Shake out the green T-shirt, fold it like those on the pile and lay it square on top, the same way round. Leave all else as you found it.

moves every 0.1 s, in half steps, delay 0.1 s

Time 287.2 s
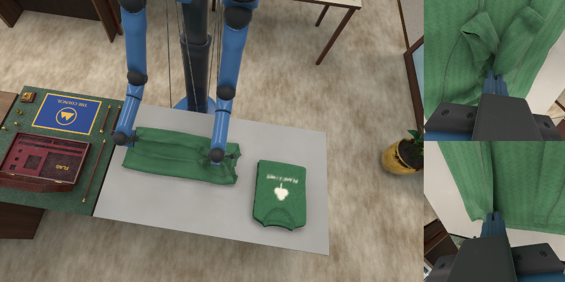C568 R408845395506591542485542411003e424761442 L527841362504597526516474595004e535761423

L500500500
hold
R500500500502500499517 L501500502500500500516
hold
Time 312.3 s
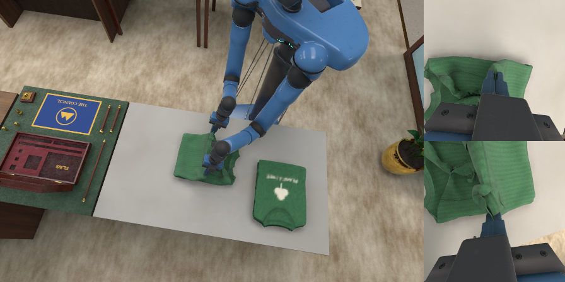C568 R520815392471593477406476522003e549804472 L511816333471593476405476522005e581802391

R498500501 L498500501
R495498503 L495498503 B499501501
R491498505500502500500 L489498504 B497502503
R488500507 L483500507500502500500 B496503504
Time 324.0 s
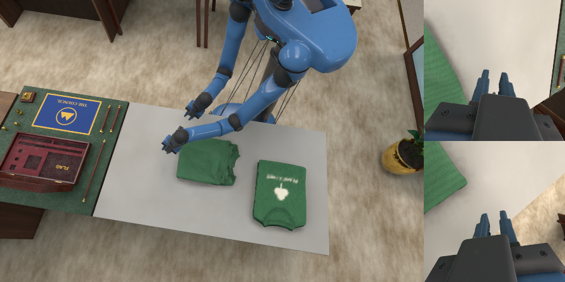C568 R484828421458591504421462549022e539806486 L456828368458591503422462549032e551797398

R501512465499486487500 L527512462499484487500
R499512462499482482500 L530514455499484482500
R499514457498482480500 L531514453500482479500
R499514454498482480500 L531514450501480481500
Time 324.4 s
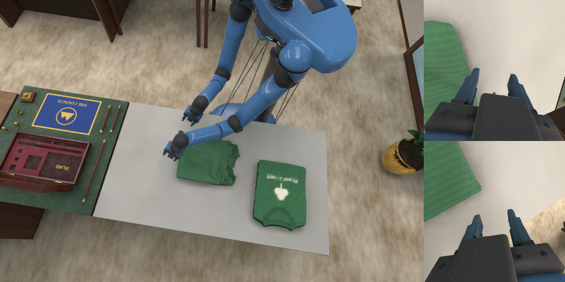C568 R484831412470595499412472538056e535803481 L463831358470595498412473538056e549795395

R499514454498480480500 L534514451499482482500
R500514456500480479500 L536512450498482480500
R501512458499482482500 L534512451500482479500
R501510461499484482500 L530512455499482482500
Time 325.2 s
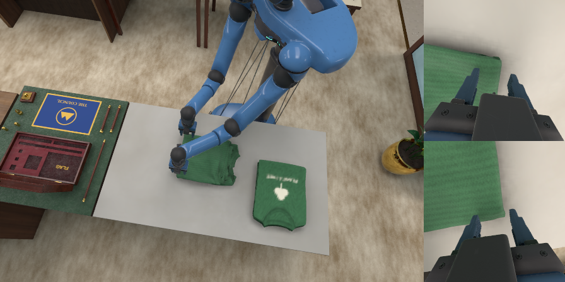C568 R484837396495600494401496517056e526794469 L475837341495600494401496516056e546789387

hold
R501500502
hold
L500500500
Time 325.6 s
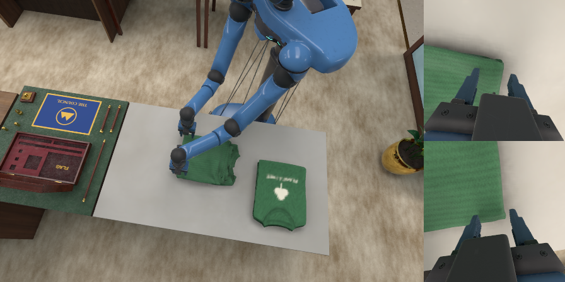C568 R484837396495600494401496515056e525793468 L476837340495600494401496516056e545788386

R498504501502500499500 L497504499502500499500
R497508499 L496508500
R496512500502502496500 L493512499502500496500
R494516501502502496500 L491516500504500495500
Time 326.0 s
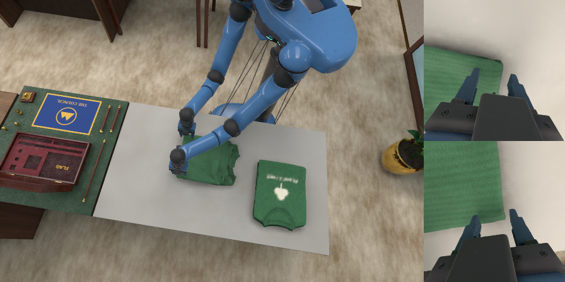C568 R484838396497600495401498516056e524793467 L475839340497600495401498515056e544786385

R494520501504500495500 L492518502504500495500
R496522500504500495500 L497522502504502495500
R498522501504502495500 L498522501502502496500
R501522502501500495500 L502522499501500495500
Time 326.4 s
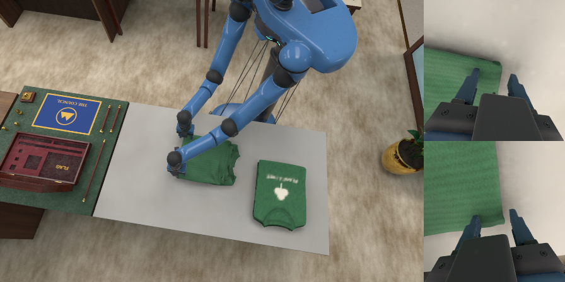C568 R483844396500600499401501517056e523791466 L474843340501600498401501516056e541783384

R502520499501500493500 L503522501501500495500
R502520499501500495500 L503518501501500495500
R502514499500500496500 L503516501
R503510501 L502510499501500497500
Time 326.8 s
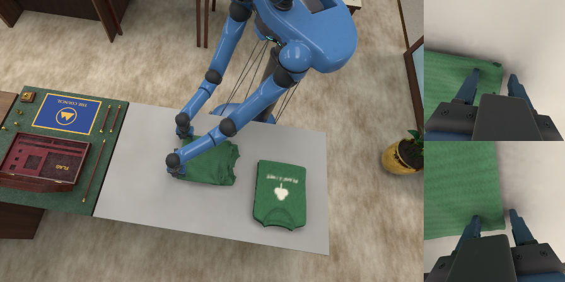C568 R483848396505600499402505517056e521789465 L474848340505600499401505516056e539780383

R503506501 L502504499
hold
hold
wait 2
L500504500
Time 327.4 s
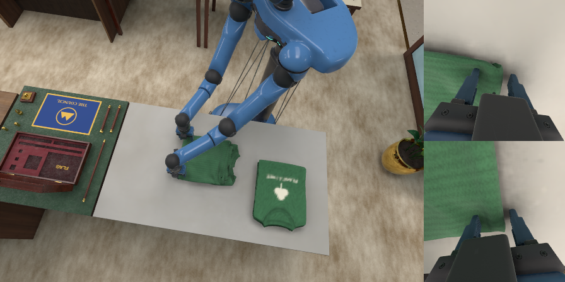C568 R483848396505600499402505517056e521790465 L474848340506600499401506516056e538779382

R500502500
R500504500 L502504499
hold
L500506500
R500504500
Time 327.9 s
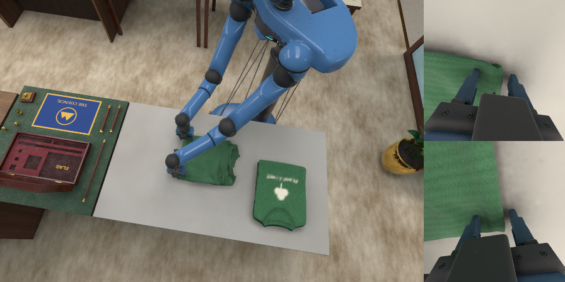C568 R483849396505600499402505517056e521790465 L474849340506600499401506516056e538779382

hold
R500504500502500499500 L503506501
hold
hold
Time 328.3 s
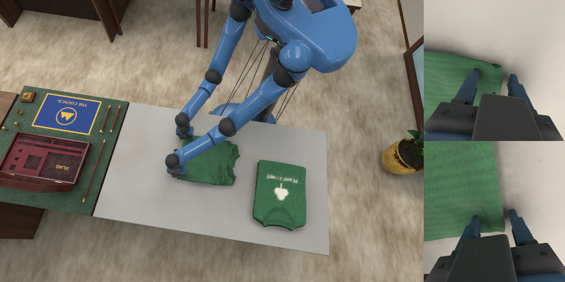C568 R483849396506600499402506517056e521789465 L474849340506600499401506516056e538779382

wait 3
R502504499501500502460 L500506500500500500460
R502504499501500502460 L500506500500500500460
R501504502500500500460 L502506499501500502460
L502506499501500502460
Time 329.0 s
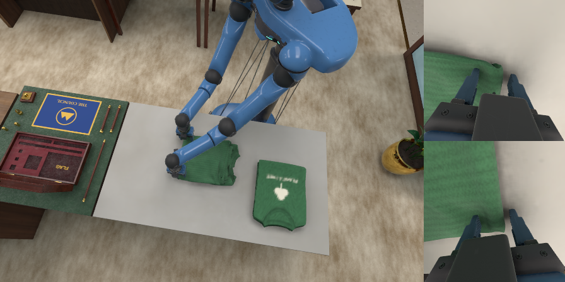C568 R483849396506600499402506517052e521789465 L474849340506600499402506516048e538779382

R498504501501500502460 L500506500500500500490
R497504499503500501490 L498508501500500500490
R500506500502500499492 L498508501501500502491
R498510501502500499495 L498508501501500502491
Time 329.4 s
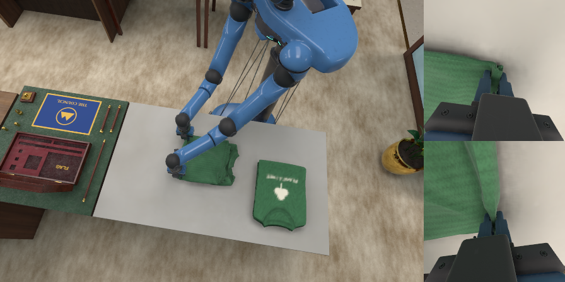C568 R484848396506600499402506516007e521789465 L475848340506600499401506516017e539780382

R498508501 L498508501502500499493
R499506503 L498508501502500499495
L500508500500500500495
L500508500500500500495
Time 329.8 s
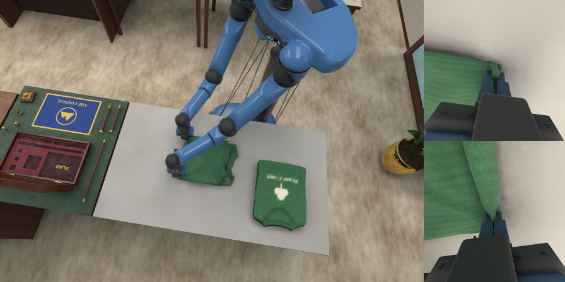C568 R484848396506600499402506516007e521789465 L474848340506600499401506516010e538779382

hold
R498504501
hold
R503506501 L504508500
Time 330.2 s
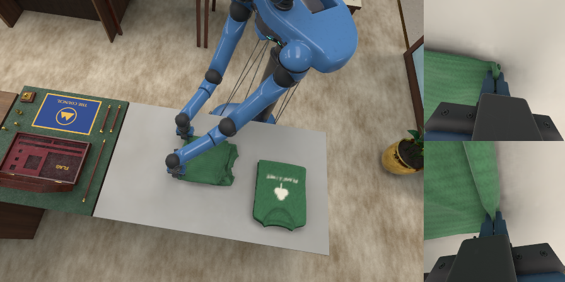C568 R483848396506600499402506516007e521789465 L474848340506600499401506516007e538779382

R505506501 L507508501
R507506501 L509508500
R510506501 L511508499
R512506500 L512508498
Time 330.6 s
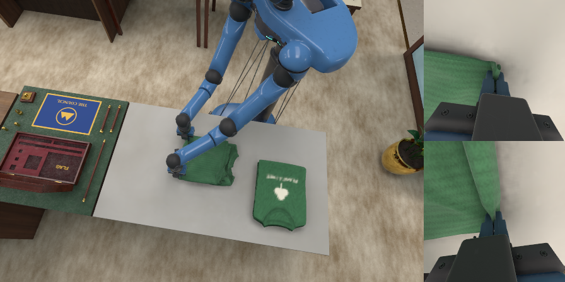C568 R485848396505600499402506516007e522790465 L475848340505600499401505516007e540781383

R511506499 L512508498
R509506500 L512508498
R509506500 L511508499
R509504500 L511508499
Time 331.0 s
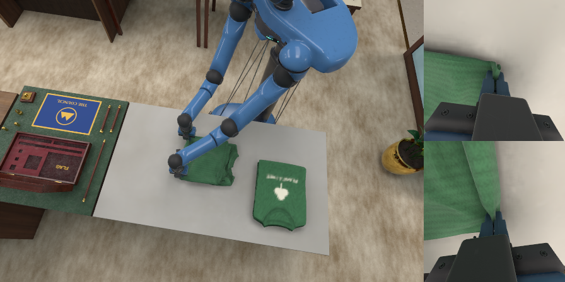C568 R486848395505600499402505517007e523790465 L477848339505600499401505516007e541783383

R509504500 L511508499
R511506499 L512508498
R509504500 L511508499
hold
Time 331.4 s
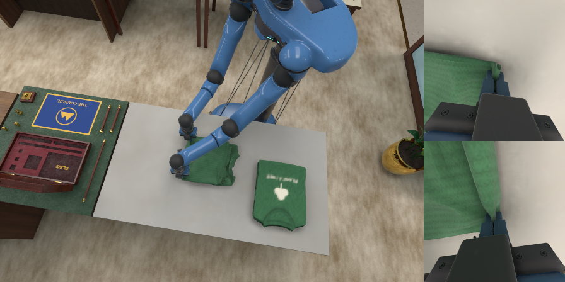C568 R488848395505600499402505516007e524791465 L479848339505600499401505516007e543784383

R503506501
R503506501500500500500
hold
L503506498
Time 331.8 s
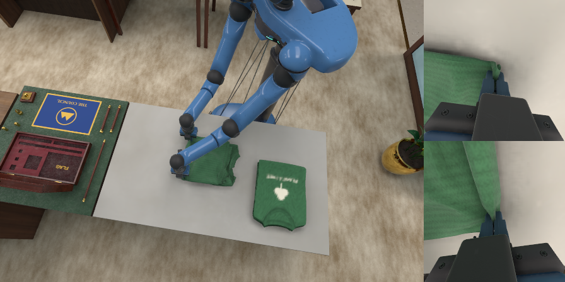C568 R489848395505600498401505516007e524791466 L479848339505600499401505516007e543785383

hold
hold
R503496501501500502500 L502500499499500503500
R504486500500500504500 L503490498499500505500
R504472500499500507500 L506476499498500508500
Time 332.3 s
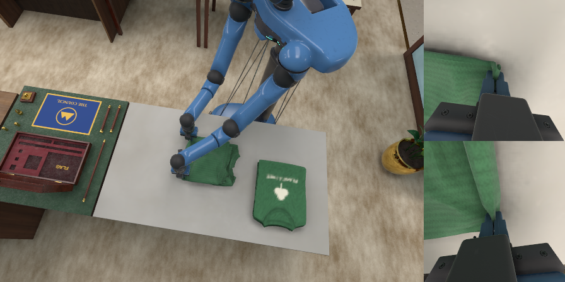C568 R489847395503600499401503516006e525792466 L480847339503600499401503516007e545786384

R504458500498502513500 L506462499497502511500
R504450500497502515500 L504454500496502514500
R503448501497500515500 L503450501497500515500
R498448501497500515500 L500450500497500515500
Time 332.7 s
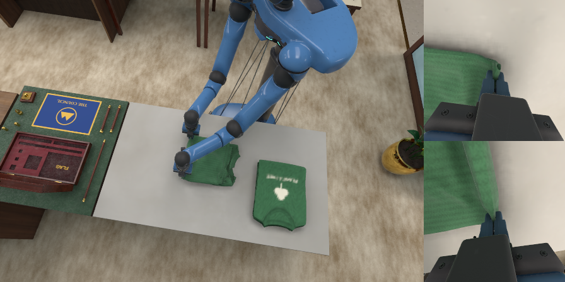C568 R490837395493600496402493517006e528794467 L481838339493600496402494517007e550791386

R496448500496500518500 L496452500497500515500
R492448502497498520500 L496452500498498517500
R489446504499498519500 L497452502499498519500
R487446505499498519500 L495452503497498520500
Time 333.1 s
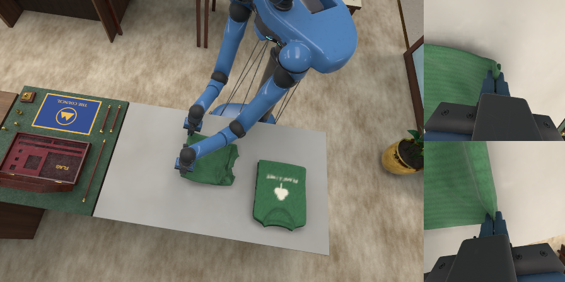C568 R488825395479598494403480516006e531795468 L480827339480598494403481516007e553794387

R487448505500498521500 L493450504496498518500
R485448506500498521500 L495450503498498517500
R482448505497498520500 L495452503499498519500
R482448505499498519500 L493452504499498519500
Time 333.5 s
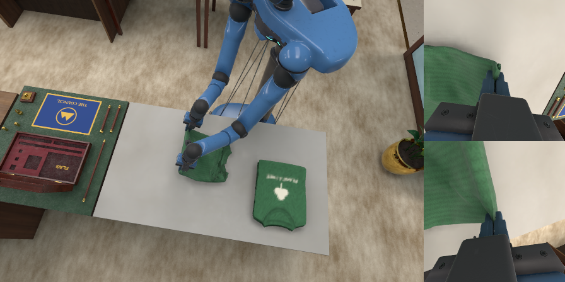C568 R485813396465593492407466515006e532795467 L479816340466594492407468515007e556796388

R482448505501496518500 L493450504499498519500
R481448506501494518500 L494450506500496516500
R480450509503494517500 L494450506502494515500
R478450510503494514500 L492450507502492515500
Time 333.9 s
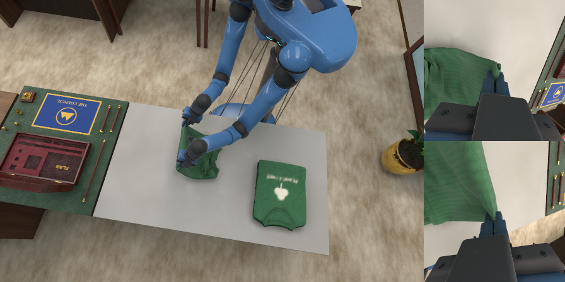C568 R481803398455589491411456511006e532794466 L477806341456590491410458513007e557796388

R475450509503492514500 L492450507503492514500
R474450510503492514500 L492448509503492514500
R472450511502492515500 L492448509503492514500
R472450511502492515500 L490448510503494514500
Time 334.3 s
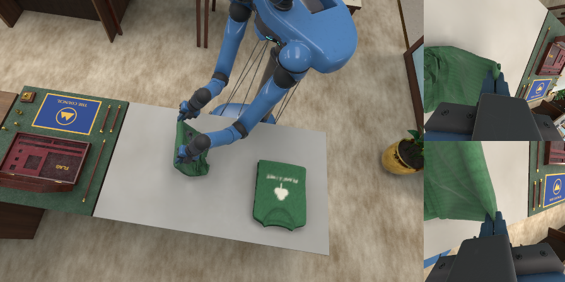C568 R474791400445583490416445504006e530792463 L475793343446584490416447505007e555795386

R471450510504494516500 L490448510502492515500
R469452511504494516500 L491450512502492515500
R470452512502492515500 L489450513503492514500
R470452512501492513500 L489450513503492514500
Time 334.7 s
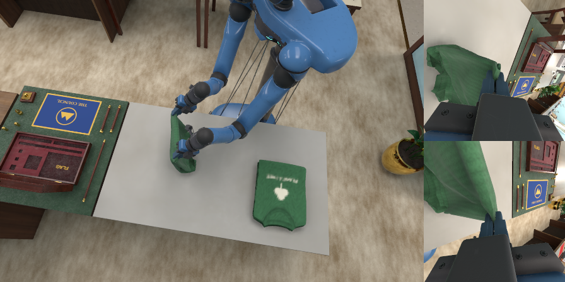C568 R469781402438578489422437499006e529790462 L473783345439579488421439500007e554794386

R472452511502490512500 L491448512502492515500
R472454511502488512500 L494450513502490515500
R472452511501488513500 L493452516502488512500
R472452511501488513500 L493452516500486512500
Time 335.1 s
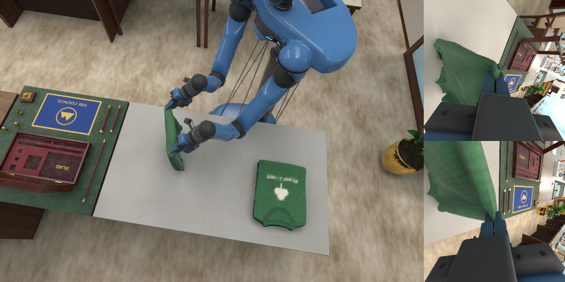C568 R461769405431571484429430491006e525788461 L471771349432571484429430492007e551792386

R470454512500488512500 L494450517500486512500
R470456512500488512500 L493452520501488513500
R470454512500488512500 L493452520501488513500
R468454513502488512500 L493452520500486512500
